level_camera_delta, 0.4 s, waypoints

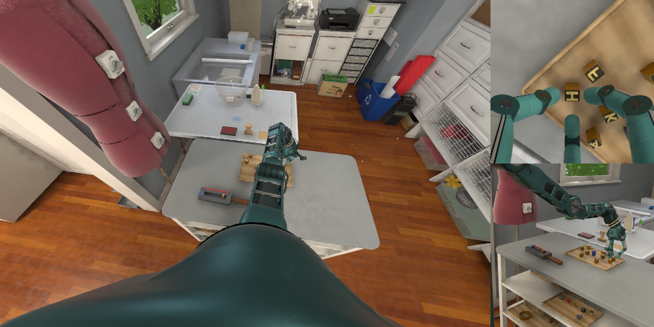R 207 717 520, 0 100 0, -98 0 -18, 31, tips 0 -24 153, 21 12 152, -20 12 152. Base. Camera 1495, 0 82 58, 100 0 0

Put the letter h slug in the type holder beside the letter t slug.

R500510500500500500501t500500499i500500500m500500500 B500500500
